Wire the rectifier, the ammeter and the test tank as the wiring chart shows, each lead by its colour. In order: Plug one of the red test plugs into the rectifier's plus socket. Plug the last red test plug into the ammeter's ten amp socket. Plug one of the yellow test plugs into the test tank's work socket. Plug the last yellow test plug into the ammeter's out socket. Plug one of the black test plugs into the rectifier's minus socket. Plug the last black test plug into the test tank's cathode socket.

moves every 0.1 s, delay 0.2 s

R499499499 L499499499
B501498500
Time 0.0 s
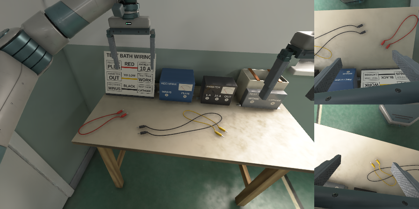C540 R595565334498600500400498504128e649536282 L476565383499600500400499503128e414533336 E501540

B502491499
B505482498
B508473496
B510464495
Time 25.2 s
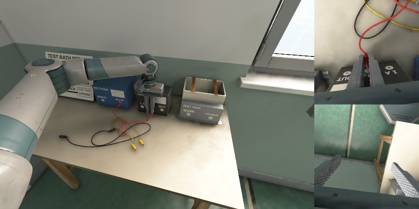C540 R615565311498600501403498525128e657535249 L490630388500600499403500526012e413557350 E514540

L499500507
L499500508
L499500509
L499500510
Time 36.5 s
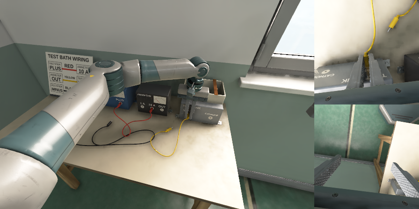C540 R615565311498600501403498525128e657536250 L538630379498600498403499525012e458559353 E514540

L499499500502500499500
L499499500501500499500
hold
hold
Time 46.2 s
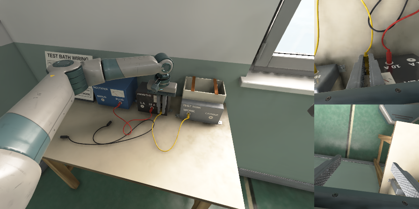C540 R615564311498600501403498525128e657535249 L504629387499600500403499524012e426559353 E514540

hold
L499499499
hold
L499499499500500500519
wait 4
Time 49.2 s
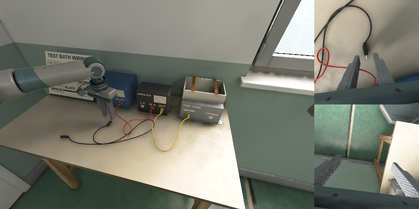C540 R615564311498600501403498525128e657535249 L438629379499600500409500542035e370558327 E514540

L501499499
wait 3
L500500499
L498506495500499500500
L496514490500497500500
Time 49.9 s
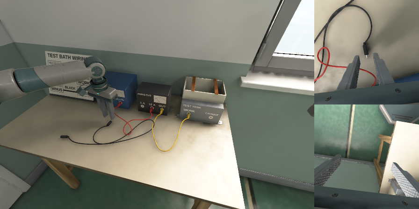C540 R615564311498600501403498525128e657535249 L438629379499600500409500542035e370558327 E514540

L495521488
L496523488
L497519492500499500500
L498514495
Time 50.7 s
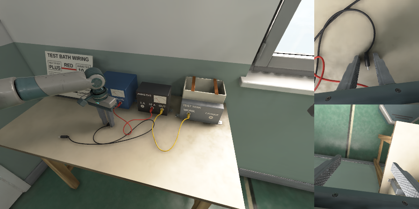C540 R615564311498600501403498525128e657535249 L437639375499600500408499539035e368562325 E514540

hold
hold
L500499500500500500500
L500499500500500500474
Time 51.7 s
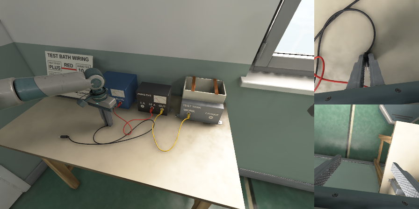C540 R615564311498600501403498525128e657535249 L437639375500600500408500539012e367562325 E514540

L497475502500499500500
L490460507500497500500
Re499499502 L480454512499495500500e496480497
L465462522500493501500
L452477530500492501500
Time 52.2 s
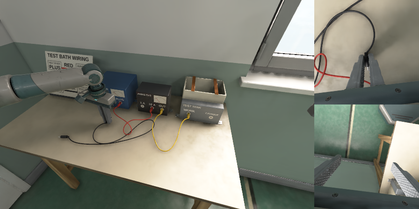C540 R615564311498600501403498525128e657535249 L435631376500600500407500538012e366558324 E514540

L448496536500491501500
L454507540500492500500
L472516542501494500500
L490519542
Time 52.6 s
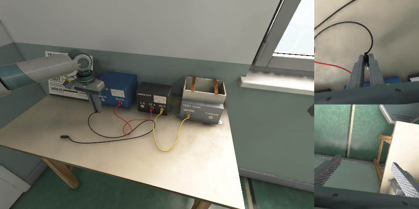C540 R615564311498600501403498525128e657535249 L420624386500600499404500529012e364556322 E514540

L502514536
L506507528e524501522
L505501517501500501500
hold
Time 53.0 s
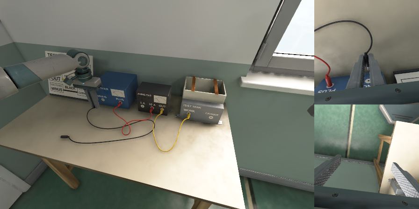C540 R615564311498600501403498525128e657535249 L416629400500600499403500525012e371558328 E514540

hold
hold
hold
hold
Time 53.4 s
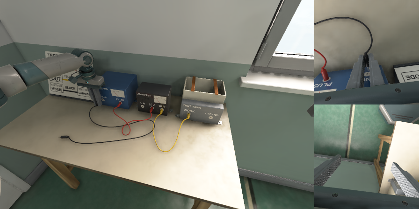C540 R615564311498600501403498525128e657535249 L417630403499600500403500525012e372558330 E514540

L502500500
L503500502
L505500503
L504500505
L503499505
L502499506
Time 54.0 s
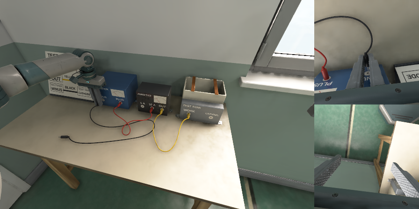C540 R615564311498600501403498525128e657535249 L418630404499600500403500525012e374558331 E514540

L502499506
L503499506
L503499507
L503500508
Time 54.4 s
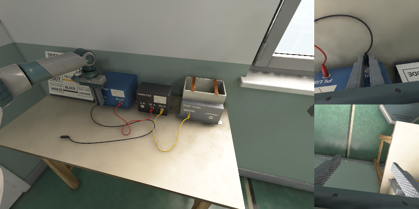C540 R615564311498600501403498525128e657535249 L419630406499600499403500525012e376558332 E514540

L503500507
L502501507
L502501507
L502501509
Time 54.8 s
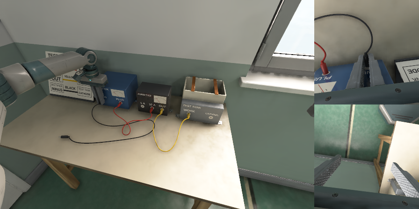C540 R615564311498600501403498525128e657535249 L419630408499600499403499525012e378558334 E514540

L502501508
L502501508
L500500500501500500500
hold
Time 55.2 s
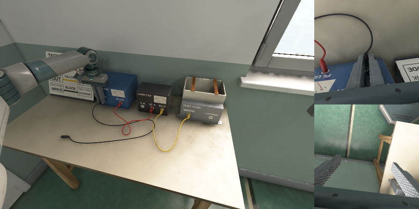C540 R615564312498600501403498525128e657535250 L420630409499600498403500525012e379559335 E514540

hold
hold
hold
hold
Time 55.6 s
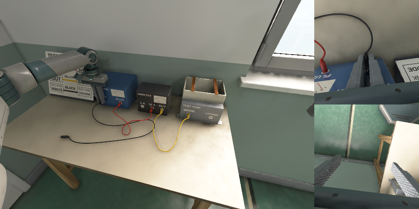C540 R615564312498600501403498525128e657535249 L419630409499600499403499525012e378558334 E514540

L501501499501500499500
hold
L501501498
hold
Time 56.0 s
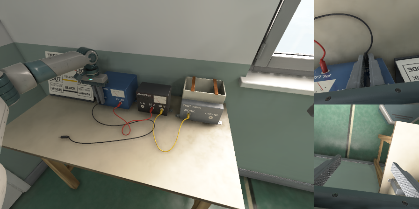C540 R615564311498600501403498525128e657535249 L419630409499600499403499525012e378559334 E514540

hold
hold
L500499499500500500500
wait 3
L500499499500500500518
hold
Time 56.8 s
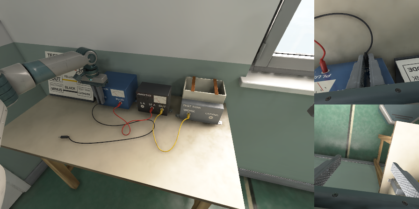C540 R615564311498600501403498525128e657535249 L419630408499600500403499525012e377559333 E514540

hold
hold
L499495497
L498485492
L494476482500497500504
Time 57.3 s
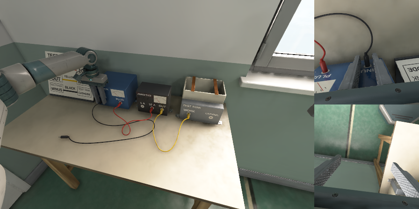C540 R615564311498600501403498525128e657535249 L419630408499600500403499525030e377558333 E514540

L488474466500489500500
L479479452500477500500
L473488446500462500500
L468495445500450499500e458497458
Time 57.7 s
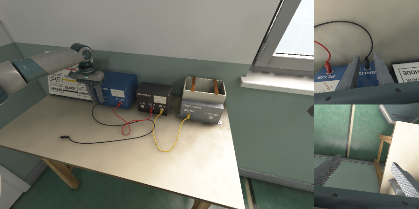C540 R615564311498600501403498525128e657535249 L416623399499600500401499515034e369556327 E514540

L466500447499443499500
L465501448499440499500
L464501448499440499500
L464500449499440500500
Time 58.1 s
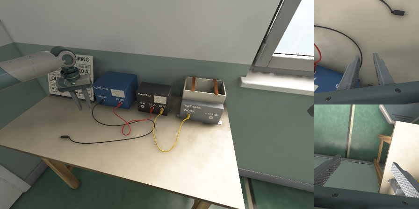C540 R615564311498600501403498525128e658535249 L405622382500600500410500456034e355555312 E514540

L464500450499440500500
L465502451499441500500
L467509452500445500500
L471516458500455500500
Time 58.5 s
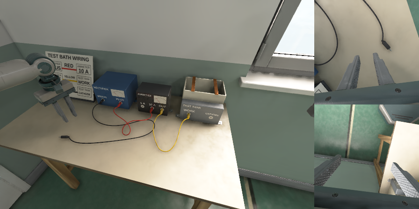C540 R615564311498600501403498525128e658535249 L393622366500600500460500408034e345556295 E514540

L480521470500471500500
L488521483499485499500
L496514493
hold
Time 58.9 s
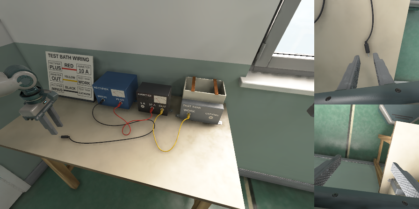C540 R615564312498600501403498525128e658535250 L384628355500600500500500400034e339556283 E514540

L500501499
hold
hold
L505505500
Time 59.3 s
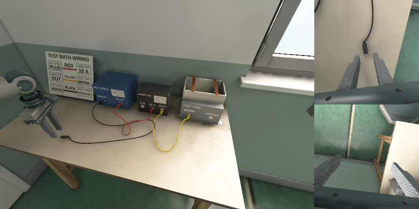C540 R615564312498600501403498525128e658535249 L384630354501600499502499400034e339556282 E514540

L511511500
L514518500
L513521499
L509519498
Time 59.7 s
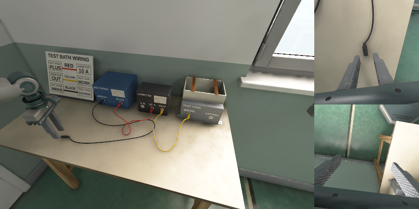C540 R615564312498600501403498525128e658535249 L387634354501600499502499400034e340556284 E514540

L506514498501499500500
L503507498
L502502499
L501500499500500500500
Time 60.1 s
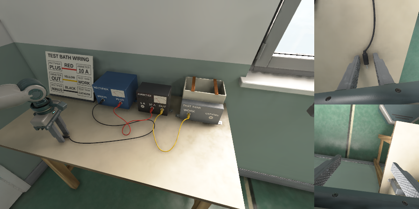C540 R615564311498600501403498525128e658535249 L389639354500600500502500400034e340557285 E514540

L501499499500500500492
hold
hold
hold
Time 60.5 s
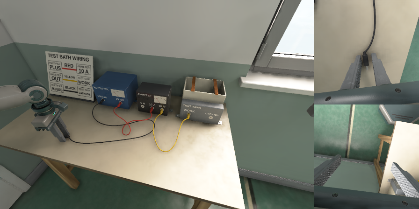C540 R615564312498600501403498525128e658535249 L389639354500600500502500400026e340557286 E514540

L500499499500500500474
hold
hold
hold
hold
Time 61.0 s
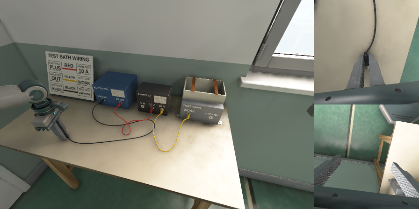C540 R615564312498600501403498525128e658535249 L389639354500600500502500400012e340557286 E514540

hold
L501486500
L504472500500501500500
L517458501500503500500
L533454500500506500500
L554465499500512500500e515496536
L568480499500517501500e522497548
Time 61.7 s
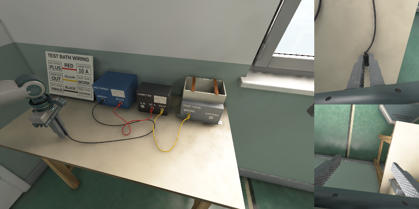C540 R615564312498600501403498525128e658535249 L392631354501600500501500400012e341556287 E514540

L577494499499522500500e529499556
L580500500499525500500e535501560
L580500499500527499500
L580498499500528499500
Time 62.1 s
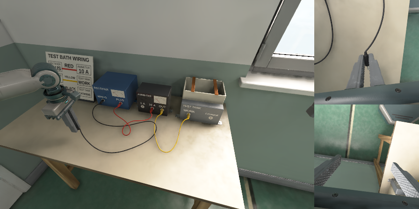C540 R615565312498600501403498525128e658535249 L414624355499600500481500402012e350556304 E514540

L580498498500528499500
L581499499500528499500
Re500500500 L582500498500527500500e562501557
L582500497500527500500e567500554
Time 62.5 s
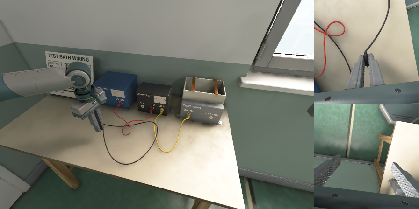C540 R615564311498600501403498525128e658535249 L441624354500600499451499413012e366557324 E514540

L581499496500527499500e568499548
L580499495500528499500
L580498496500528499500
L581499497500528499500
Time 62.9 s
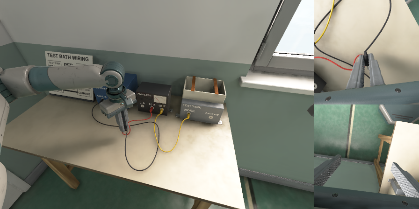C540 R615564311498600501403498525128e657534249 L468623354499600499426499433012e388556340 E514540

L582501498501527499500
L581502498501527499500e581501523
L579501497501528499500
L577499497500528499500
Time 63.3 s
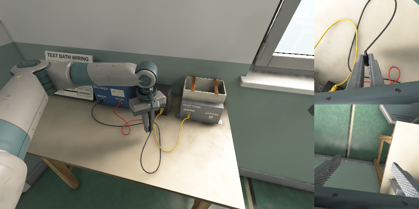C540 R615564311498600501403498525128e657534249 L499624353499600499407499464012e415557351 E514540

L576497498500528499500
L577497499501527499500
L579498500501526499500e580500497
L580500500501524499500e581500492
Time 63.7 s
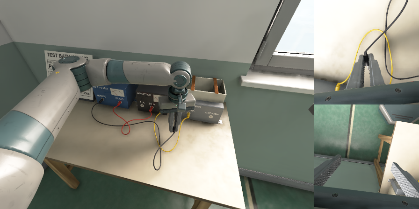C540 R615563311498600501403498525128e657534249 L522623352499600499400499492012e441556354 E514540

L577501503501520499500e576498488
L570505508501515499500
L552511522501509499500
L534516533501505499500
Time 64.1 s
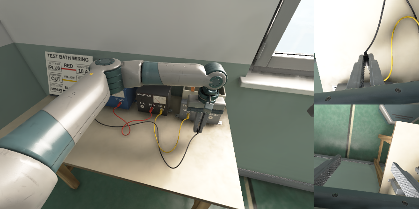C540 R615564311498600501403498525128e657535249 L549624352498600499402498519012e467556350 E514540

L517515536
L508509532
L503503520
hold
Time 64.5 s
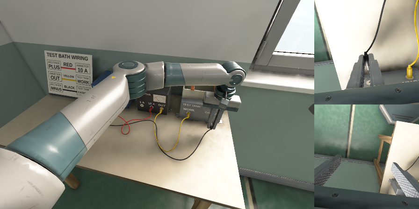C540 R614563311498600501403498525128e656534249 L561628361498600499403499526012e478558347 E514540

hold
hold
hold
hold
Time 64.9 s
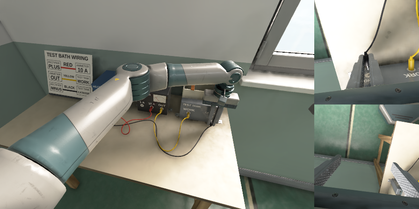C540 R614563311498600501403498525128e656534249 L562628365499600500403499525012e479558346 E514540

L498499500
L497499500
hold
hold
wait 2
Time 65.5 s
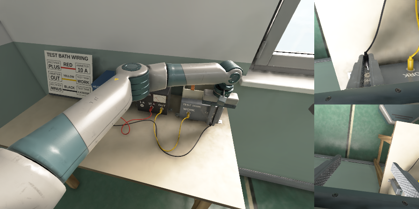C540 R614563311498600501403498525128e656534249 L562629365499600500403499525012e478558347 E514540

L499499501
L500499503
L501498504
L502498505500500499500
L502498505
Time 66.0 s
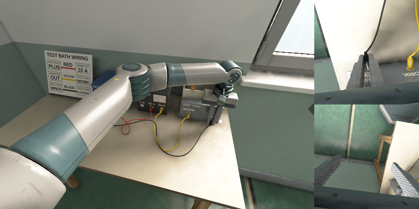C540 R614563311498600501403498525128e656534249 L562629366499600500403499525012e479559346 E514540

L502499506
L502499506
L502499507
L502499506
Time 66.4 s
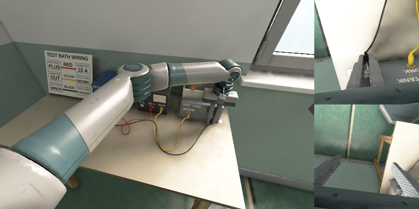C540 R614563311498600501403498525128e656534249 L563628369500600500403500525012e480559346 E514540

L501499507
L501500507
L501499507
L501499507
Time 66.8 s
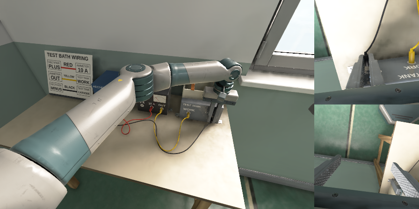C540 R615563311498600501403498525128e656534249 L564628371500600499403500525012e482559345 E514540

L501500508
L501500509
L501500509
L501500508
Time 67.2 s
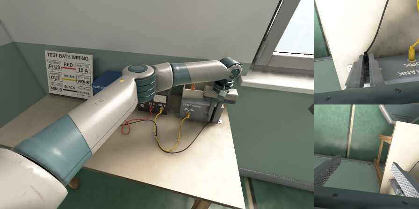C540 R615563311498600501403498525128e657534250 L564628372499600499403499525012e484559345 E514540

L499499500500500500500
L499500500501500499500
hold
L499500500501500499500
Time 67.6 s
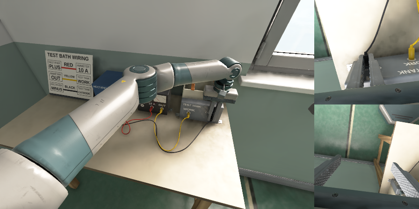C540 R615563312498600501403498525128e656534250 L564628372499600499403499525012e484559345 E514540

hold
hold
hold
L499500499
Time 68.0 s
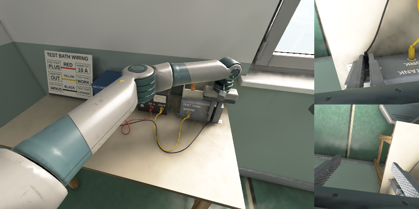C540 R615563311498600501403498525128e656534249 L564628372499600499403499525012e483559345 E514540

hold
L499500499501500500500
hold
hold
hold
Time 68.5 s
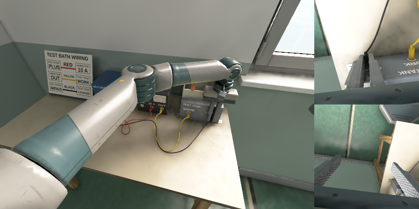C540 R615563311498600501403498525128e656534249 L564628372499600500403499525012e483559345 E514540

L499500499500500499518
hold
hold
L499498499500500500500
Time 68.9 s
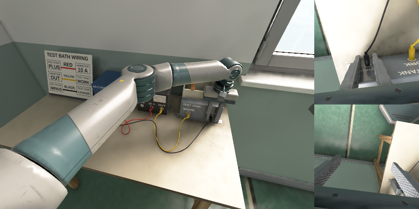C540 R614563311498600501403498525128e656534249 L564629372500600500403500525030e482559345 E514540

L499493497500500500503
L498483494
L497470487500500500507
L494458478
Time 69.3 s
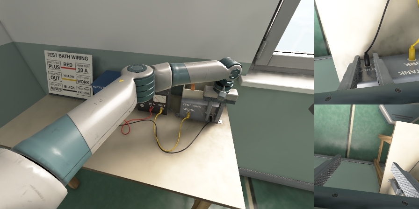C540 R614563311498600501403498525128e656534249 L564627371500600500403500525033e482558345 E514540

L492452466500500500509
L488451456e484471505
L487453450499500500508e486471504
L487454450e489472502
